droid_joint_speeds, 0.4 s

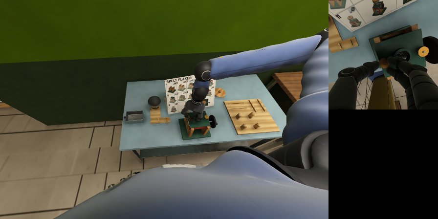R joints 85 55 -110 135 -75 -18 -76, 479 -276 180, -1 0 -100, -43 -90 1, 18, tips 0 -21 177, 15 20 178, -15 20 178. Torso joints 925. Base. Camera 125 -22 893, 53 -11 -84, -20 -98 0

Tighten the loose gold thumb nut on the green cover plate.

[0.05, 0.00, -0.06, 0.01, 0.03, 0.01, -1.78, 0.91, 0.000, 0.007, -0.001, 0.000, -0.007, -0.001, 0.000, -0.006, -0.002, -0.004, 0.000, 0.000, 0.000]
